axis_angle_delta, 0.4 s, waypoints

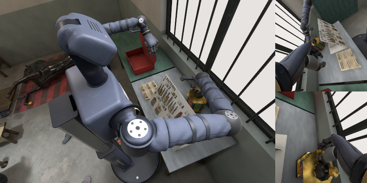R 603 -24 953, -1 -7 -100, 69 72 -6, 16, tips 16 30 125, 24 60 126, 6 62 126, -10 40 66, -21 39 60. L 471 296 1127, 0 -7 -100, -1 100 -7, 7, tips 16 -31 125, 16 -62 126, 7 -44 74, -10 -40 66, -21 -39 59. Base. Camera 52 -373 1733, 21 57 -79, 85 -51 -14

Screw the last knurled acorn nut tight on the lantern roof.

right position: 0.1 0.0 0.0; rotation: 0.02 -0.06 -1.00 8.9; gripper: 0.0; thumb: 0.0 1.4 -0.4; index: -0.1 -0.6 -0.3; middle: 0.0 -0.5 -0.3; ring: 0.0 0.0 -0.5; little: 0.1 0.1 -0.4
left position: 0.0 0.0 0.0; gripper: 0.6; thumb: 0.0 0.1 0.0; index: 0.1 -0.1 0.0; middle: 0.0 0.0 -0.1; ring: 0.0 0.0 0.0; little: 0.1 0.0 -0.1
base: 0.0 0.0 0.0
